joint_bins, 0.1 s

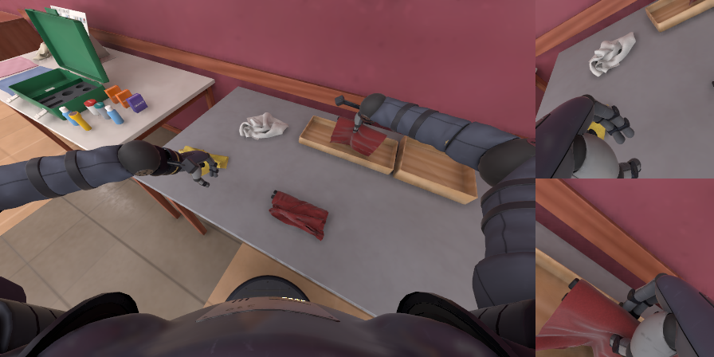R joints 82 44 -94 72 40 -60 77, 721 -366 109, 15 -9 -98, 85 -50 18, 11, tips 15 30 124, 24 55 125, 6 57 125, -10 43 56, -22 42 51. L joints 81 68 -96 128 55 -49 57, 457 186 118, -6 -17 -98, -95 31 0, 25, tips 15 -27 124, 23 -67 125, 6 -67 125, -10 -40 66, -21 -39 60. Torso joints 683. Base. Head 0 54. Camera 123 0 584, 58 0 -81, 0 -100 0

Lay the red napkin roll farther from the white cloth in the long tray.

127 125 128 121 129 132 125 0 128 128 128 128 128 128 128 128 128 128 128 128 128 128 128 128 128 128 128 128 128 128 69 128 128 128 128 128 128 128 128 128 128 128 128 128 128 128 128 128 128 128 128 128
